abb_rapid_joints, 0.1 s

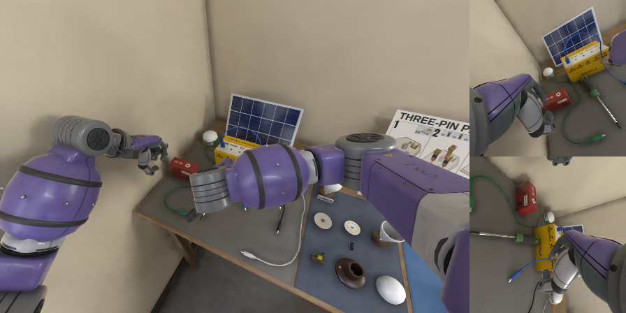R joints 80 30 -91 117 17 -110 65, 442 -119 121, 5 -54 -84, 100 8 1, 15, tips 17 26 107, 17 69 108, 6 43 74, -10 41 66. L joints 55 22 -28 100 41 -83 5, 539 87 163, -4 -8 -100, -86 51 0, 11, tips 17 -29 107, 17 -65 108, 6 -43 74, -10 -40 66. Torso joints 485. Base. Camera 135 -22 575, 66 -19 -72, -28 -96 0
T_ROB_R: MoveAbsJ [80.2,29.7,-91.0,117.1,17.2,-109.7,65.1], vmax, fine, tool0;
T_ROB_R: g_MoveTo 15.3;
T_ROB_R: Set_thumb [17.2,25.7,106.7];
T_ROB_R: Set_index [17.2,68.6,107.8];
T_ROB_R: Set_middle [6.3,43.3,74.0];
T_ROB_R: Set_ring [-10.4,40.6,66.1];
T_ROB_L: MoveAbsJ [55.1,22.4,-27.6,99.5,41.0,-82.5,5.4], vmax, fine, tool0;
T_ROB_L: g_MoveTo 10.8;
T_ROB_L: Set_thumb [17.0,-28.6,106.6];
T_ROB_L: Set_index [17.4,-65.4,107.7];
T_ROB_L: Set_middle [6.3,-43.3,74.1];
T_ROB_L: Set_ring [-9.9,-40.4,66.4];
Set_torso [485.1];
Set_base [0.0,0.0,0.0];

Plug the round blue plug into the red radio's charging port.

T_ROB_R: MoveAbsJ [75.0,34.2,-86.3,123.8,19.3,-111.9,77.8], vmax, fine, tool0;
T_ROB_R: g_MoveTo 15.5;
T_ROB_R: Set_thumb [17.2,25.6,106.7];
T_ROB_R: Set_index [17.1,69.3,107.8];
T_ROB_R: Set_middle [6.3,43.7,73.8];
T_ROB_R: Set_ring [-10.4,40.6,66.2];
T_ROB_L: MoveAbsJ [55.1,22.4,-27.6,99.6,41.0,-82.6,5.4], vmax, fine, tool0;
T_ROB_L: g_MoveTo 10.9;
T_ROB_L: Set_thumb [17.1,-27.8,106.5];
T_ROB_L: Set_index [17.3,-64.9,107.6];
T_ROB_L: Set_middle [6.2,-43.8,74.6];
T_ROB_L: Set_ring [-9.9,-40.6,66.2];
Set_base [0.0,0.1,0.0];
